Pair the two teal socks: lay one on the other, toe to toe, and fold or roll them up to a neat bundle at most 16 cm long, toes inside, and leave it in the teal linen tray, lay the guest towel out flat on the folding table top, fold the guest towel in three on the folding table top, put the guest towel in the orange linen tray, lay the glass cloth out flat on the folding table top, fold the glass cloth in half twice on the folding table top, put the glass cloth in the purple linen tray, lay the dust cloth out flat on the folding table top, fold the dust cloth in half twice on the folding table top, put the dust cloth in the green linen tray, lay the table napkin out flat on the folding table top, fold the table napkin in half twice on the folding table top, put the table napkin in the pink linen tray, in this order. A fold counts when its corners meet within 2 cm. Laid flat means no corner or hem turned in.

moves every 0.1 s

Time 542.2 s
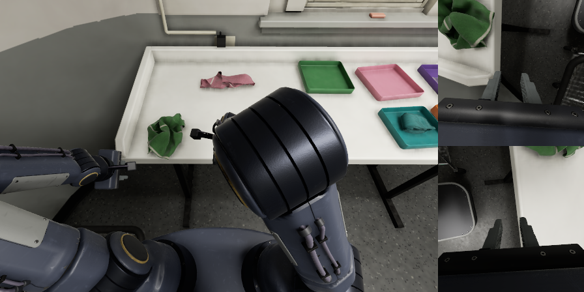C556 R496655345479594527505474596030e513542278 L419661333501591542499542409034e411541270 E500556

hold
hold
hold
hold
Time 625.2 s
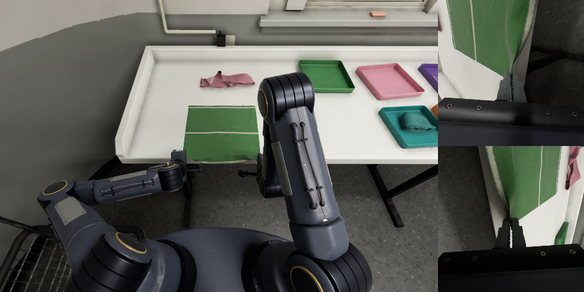C556 R541688361500562579500421562004e532575328 L463688361501571570500570429002e387648302 E500556

R501499499500500500497
R501500499
hold
hold
hold
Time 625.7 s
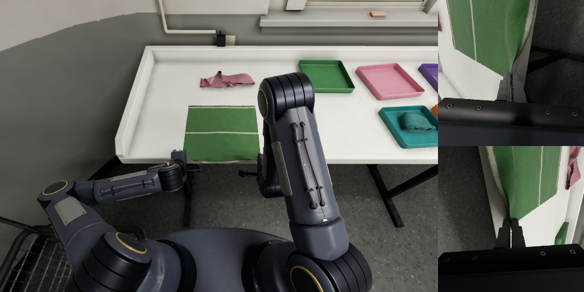C556 R541688361500562579500421562003e532575328 L463688361501571570500570429002e387648302 E500556

R501495500497500500500 L500495500497499501500
R501491501493500500500 L500490501494499501500
R500486501488500501500 L500485502491500501500
R499484501485500501500 L498484503489500500500
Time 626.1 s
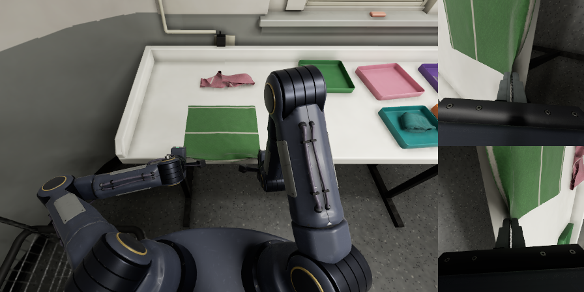C556 R541685361500569573501427569003e535567324 L463685361500576565500565424002e387644305 E500556

R500484502484500500500 L499484503488500500500e503484512
R500488502484500500500 L499487502487499500500e504487511
R500491502483500500500 L499490502486500500500e505487512
R500492502483500500500 L498491503485500500500e505486512
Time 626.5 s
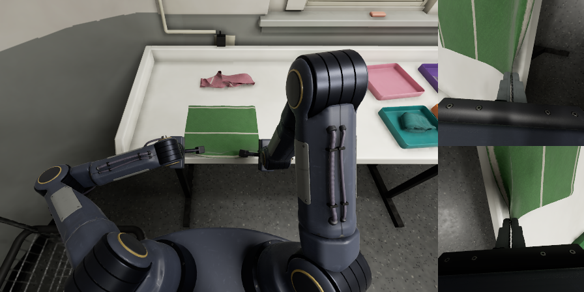C556 R540679362500583555501445583003e539554314 L462680363500587549500549413002e388637310 E500556

R500492501483500500500 L499492503485500500500e507488512
R499492501484500500500 L499492502486500500500e508489511
R500493501484500500500 L499493502486500501500e509490511
R499494501484500500500 L499494502486500501500e509491512
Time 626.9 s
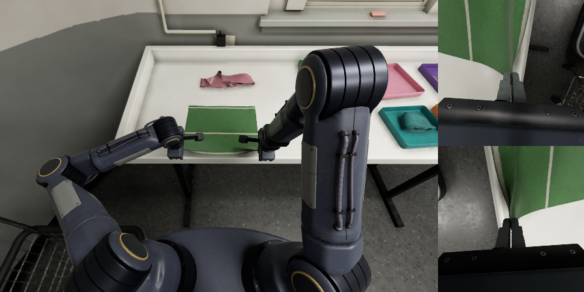C556 R540677363500593537500463593003e541550310 L461677364500595533500533405002e391633314 E500556

R499494502483500501500 L499494502485500500500e510492512
R499495502484500501500 L499494502485500500500
R499496501484500500500 L499494502485500500500e510486512
R498497501484500500500 L498496502486500500500e509480511
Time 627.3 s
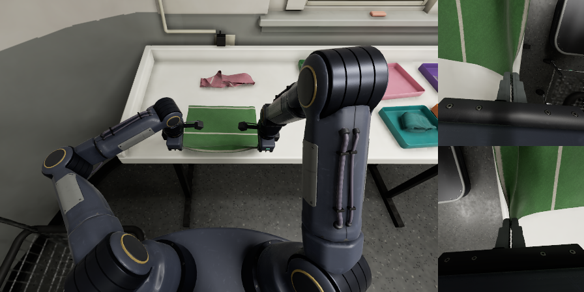C556 R539674364499599512501488599003e542552312 L461674365500600509500509400002e395628319 E500556

R498497501483500500500 L498496501485500500500e510477511
R498497501484500500500 L499497501486500500500e512479512
R499499501487500500500 L500498501489500500500e511484510
R499499500491500500500 L499498501492500500500e509489507
